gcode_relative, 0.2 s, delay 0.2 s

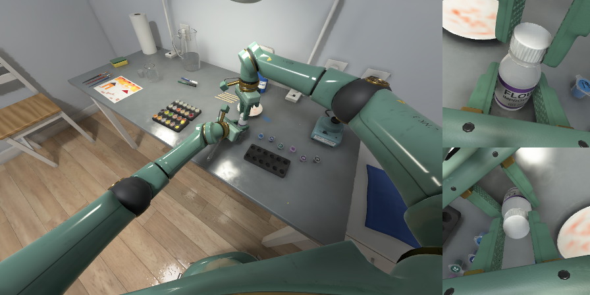R 635 -190 92, 0 0 -100, 99 14 0, 28. L 636 -192 32, 47 -80 -38, -86 -51 0, 37. Camera 188 -14 501, 58 -11 -80, -18 -98 0

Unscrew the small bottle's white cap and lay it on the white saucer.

T1 G91 G1 X0.8 Y-0.4 Z0.2 A0.2 B-0.2 C23.2 S21.9
T2 G91 G1 X0.0 Y0.0 Z0.0 A0.0 B0.0 C0.0 S31.5
